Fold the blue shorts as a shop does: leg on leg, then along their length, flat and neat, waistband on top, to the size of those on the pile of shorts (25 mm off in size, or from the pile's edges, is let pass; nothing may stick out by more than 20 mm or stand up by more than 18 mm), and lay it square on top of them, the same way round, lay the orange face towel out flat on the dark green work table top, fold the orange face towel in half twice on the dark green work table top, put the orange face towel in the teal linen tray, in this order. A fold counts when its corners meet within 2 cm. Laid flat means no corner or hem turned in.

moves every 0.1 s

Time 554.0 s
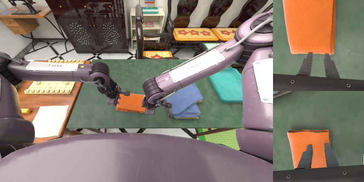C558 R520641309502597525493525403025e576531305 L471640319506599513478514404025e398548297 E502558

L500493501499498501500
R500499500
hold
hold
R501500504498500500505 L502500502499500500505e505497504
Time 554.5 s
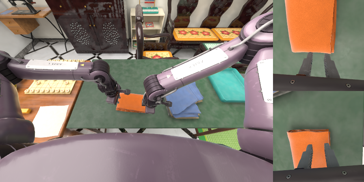C558 R520640309502597523493523403025e578530305 L471640320506599513479514403025e399547298 E502558

R501500510496500501500 L502501506497499501506
R500502517493500501500 L503501512496498502500
R500504522491501501509 L504502516495498502506
R501502524491501501500 L503501518494497502500
R502502522491500501504e499502501 L502501517494497502504
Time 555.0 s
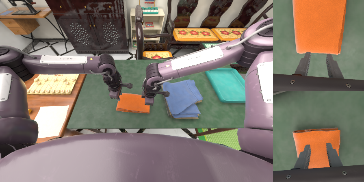C558 R520643320501600508491508401038e581533304 L472642328502600503483503401038e405548302 E502558

R501502521491500501500 L503500516495497502500
R500502522491501501503 L503501516495497502503e519495511
R500505521491501501500 L502504515494498501500e522492510
R501508520491500501503 L502508515494498501503e524493511
R502512518491500501500 L502512515494497501500
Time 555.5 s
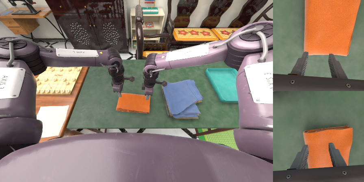C558 R521647332499599490491490401044e577537306 L473646337499600492488492401044e415546307 E502558

R500513517493500501500 L503513514494497501500
R500515511494500500500 L501514509495498501500
R500509509496500500500 L501508508497499501500
L501504503
R500500500500500500505 L501500500500500500505
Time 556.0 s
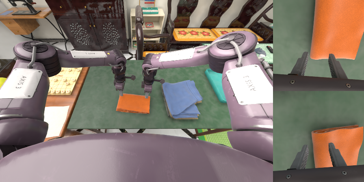C558 R521653337499598481491481402044e570542308 L474652341498599485491485402044e423550310 E502558

hold
L500499499500500500500
hold
R501500499500500500497 L500499499500500500497
hold
hold
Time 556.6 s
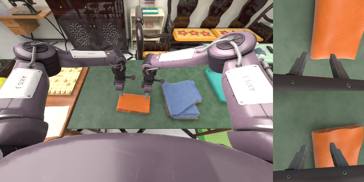C558 R521653337499598481491481402049e570543308 L474651342498599485491484402049e423550310 E502558

R500499499500500500507 L500499498500500500507
hold
L501500499
hold
hold
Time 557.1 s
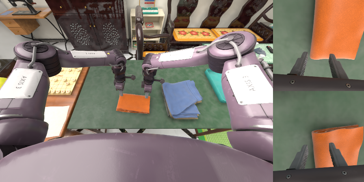C558 R521653337499598481491481402046e569543308 L474651342499599484491484402046e424550311 E502558

hold
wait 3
R501499494502500500495 L498499495501500500495
R501499489503500500500 L497499490502500500500
R502499483504500500494 L496499484503500500494
R502499479505500500500 L495499480504500500500
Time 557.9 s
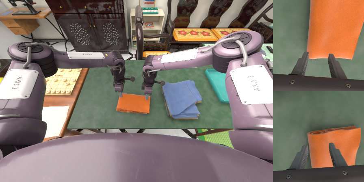C558 R521653333499599485491485402040e573542308 L473651338498599487491487401040e419550309 E502558

R502499477505500500494 L494500479504500499494
R502499476505501500500 L494500480504500499500
R502499477505501500494 L495500480504500500494e487497494
R501499477505500500500e506497497 L495499480504500500500
R502499477505500499494 L496499480504500500494
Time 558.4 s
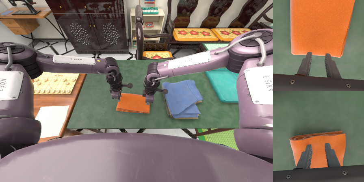C558 R522652321499600495490495401028e581539306 L470650327499600495491495401028e410547305 E502558

R502499478505500499500 L495500481504500499500
R502502479503500500494 L495502482503500499494
R501503481502500500500 L495503483502500500500
R501505483501500500494 L496505485501500500494
R501506485 L496506487500500500500
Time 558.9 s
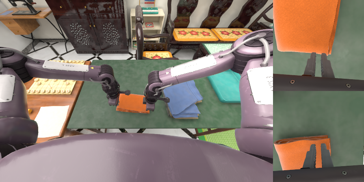C558 R522653312499600501490501400011e583540305 L467652319500600500491500400011e404549302 E502558

R501505486500500500497 L496507488500500500497
R501505488 L497507489
R501506490500500500497 L498507491500500500497
R501506493 L499506493
R501507496 L500506496
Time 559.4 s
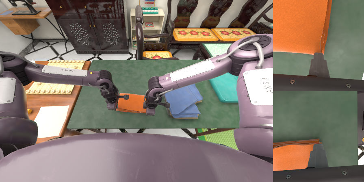C558 R523656306499600501490501400000e583543306 L466656314500600500491500400000e402551300 E502558

R500507499 L500507498
R500507500 L500507499
R500507499 L500506498
R500507499 L500506498
R501507499 L500506498
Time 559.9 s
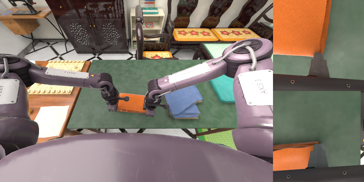C558 R523661305499600501490501400000e582546306 L466660313500600500491500400000e403554301 E502558

R501506499e502510500 L500505498
R501505499e504512500 L500503499
L500502499
hold
hold
hold
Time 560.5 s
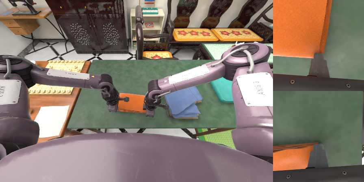C558 R523662306499600501490501400000e583549306 L466661313501600501491501400000e403554301 E502558

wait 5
R501500499 L500498499
R501497499 L500494499
R501492499 L500490499
R500487500 L500487500e501490501
R500486501 L502486501
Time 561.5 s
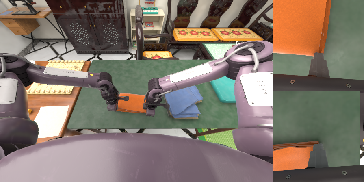C558 R523659305499600501490501400000e584547305 L466658313500600500491500400000e402551300 E502558

R500486503499500500510 L503487503499500501510
R500488509 L503489508
R499490515498500500520 L504491513498500500520
R498492518497500500500 L505491516497500500500
R498493520497500500513e494494502 L506492518497500500530
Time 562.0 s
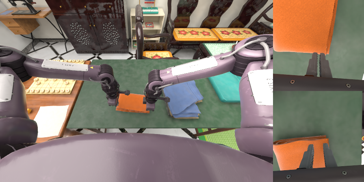C558 R522652311499600498490498400020e585542305 L467651318500600498491498400005e405547302 E502558

R498494520497500500500 L506493519497500500500
R499495519497500500506 L506494520497500501510
R499498519497500501500 L506497519497501501500
R500499520497501501506 L507499519497501500506
R500501520497501500500 L507501520497501500500
